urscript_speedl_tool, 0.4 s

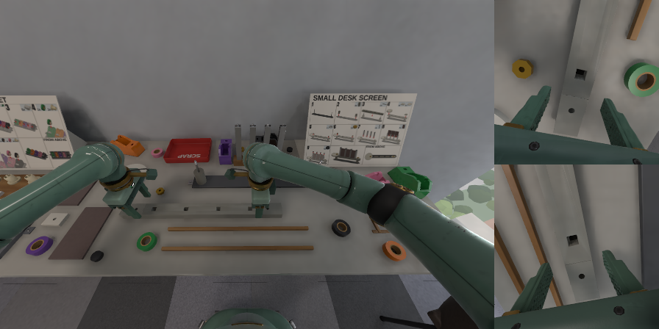R 36 486 275, 0 100 0, -1 0 100, 68. L -346 486 273, 0 100 0, 1 0 -100, 68. Base. Head 0 47. Camera 548, 0 73 68, 100 0 0

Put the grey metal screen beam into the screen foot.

speedl(in_tool([0.000, 0.001, 0.029, 0.00, 0.00, 0.00]), a=5) # right
rq_move(98) # right
speedl(in_tool([0.002, -0.001, 0.029, 0.00, 0.00, 0.00]), a=5) # left
rq_move(98) # left
set_base([0.000, 0.000, 0.000])
set_head([0.00, 0.00])
